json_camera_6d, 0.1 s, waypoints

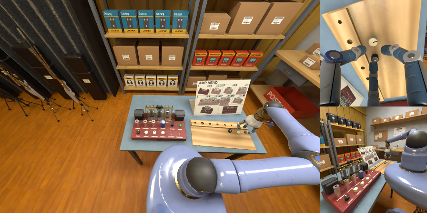R 602 161 772, -1 62 79, -76 51 -40, 32, tips 0 -24 147, 21 12 146, -21 12 147. Base. Head 0 52. Camera 795, 0 -61 -79
{"arm": {"position": [0.602, 0.161, 0.772], "rotation": [0.649, 0.602, -0.465, -0.760, 0.508, -0.404], "gripper": 0.032, "thumb": [0.000, -0.024, 0.147], "index": [0.021, 0.012, 0.146], "middle": [-0.021, 0.012, 0.147]}, "base": [0.000, 0.000, 0.000], "head": [0.001, 0.909]}

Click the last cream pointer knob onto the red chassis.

{"arm": {"position": [0.604, 0.166, 0.781], "rotation": [0.643, 0.600, -0.475, -0.765, 0.511, -0.392], "gripper": 0.032, "thumb": [0.000, -0.024, 0.147], "index": [0.021, 0.012, 0.146], "middle": [-0.021, 0.012, 0.147]}, "base": [0.000, 0.001, 0.000], "head": [-0.005, 0.910]}
